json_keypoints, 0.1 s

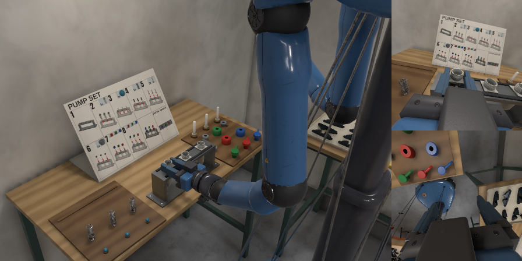R 300 -350 981, 0 0 -100, 0 -100 0, 94. L 427 167 924, 100 0 -8, 0 -100 0, 33. Base. Camera -261 859 1710, 53 -64 -55, -76 -65 2
{"right": {"points": [300.4, -349.9, 1101.3, 300.3, -292.9, 981.3, 300.3, -406.9, 981.3]}, "left": {"points": [306.9, 166.6, 933.9, 426.6, 140.4, 924.5, 426.5, 193.4, 924.5]}, "base": [0.0, 0.0, 0.000]}

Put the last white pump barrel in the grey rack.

{"right": {"points": [300.2, -349.6, 1101.5, 300.1, -292.6, 981.5, 300.1, -406.6, 981.5]}, "left": {"points": [306.7, 167.1, 931.6, 426.4, 143.9, 922.0, 426.2, 191.0, 922.0]}, "base": [0.0, -0.1, 0.000]}
